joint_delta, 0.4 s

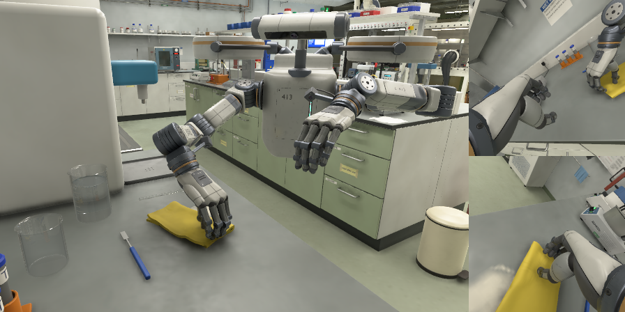R joints 67 22 -39 48 77 -81 -56, 583 -136 20, 1 2 -100, 38 93 3, 32, tips 15 23 125, 21 70 125, 4 71 125, -13 70 121, -27 73 110. L joints 97 45 -86 101 60 -47 42, 567 63 185, 36 -18 -91, -81 42 -41, 36, tips 15 -21 124, 21 -72 125, 4 -73 125, -12 -73 122, -28 -75 110. Torso joints 553. Camera 1181 73 402, -92 -24 -32, -26 97 1

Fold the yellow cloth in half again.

R508493494483496494499487t500507499i500495500m500494500r500493500l500493500 L500500500499500500499500t500500500i500500500m500501500r500500500l500500500
